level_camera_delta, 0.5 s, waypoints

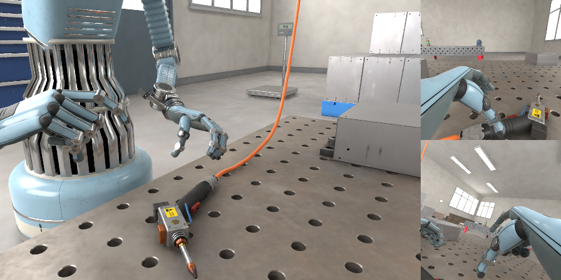R -189 150 491, 57 72 40, 79 -62 -1, 53, tips 16 36 127, 16 142 128, 7 68 82, -10 63 72, -21 61 63. L -44 257 710, -19 75 -63, -88 16 45, 88, tips 16 -37 127, 25 -141 128, 7 -142 127, -12 -143 122, -27 -142 107. Camera 378, 0 30 95, 100 1 0

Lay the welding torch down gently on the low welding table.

R500500500500500500500t500500500i500500500m500500499r500500500l501500500 L500496503497501501501t500501500i500500500m500500500r500500500l499497500
